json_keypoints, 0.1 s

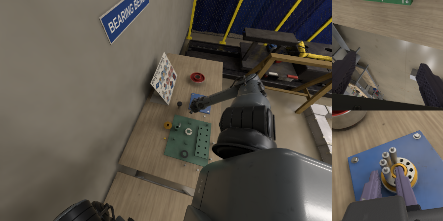R 148 -718 932, -7 -81 -58, -100 8 0, 25. L 200 189 1239, -53 37 -76, -15 -93 -35, 94. Base. Head -66 60. Camera 187 -61 1765, 20 -45 -87, -91 -41 0
{"right": {"points": [156.3, -620.9, 1001.2, 170.7, -720.3, 931.8, 125.4, -716.5, 931.8]}, "left": {"points": [264.2, 143.9, 1330.5, 191.7, 135.8, 1219.5, 209.0, 241.3, 1259.0]}, "base": [0.0, 0.0, 0.000], "head": [-1.151, 1.052]}

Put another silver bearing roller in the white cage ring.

{"right": {"points": [156.4, -621.0, 1015.3, 170.7, -720.4, 945.8, 125.4, -716.5, 945.8]}, "head": [-1.149, 1.051]}
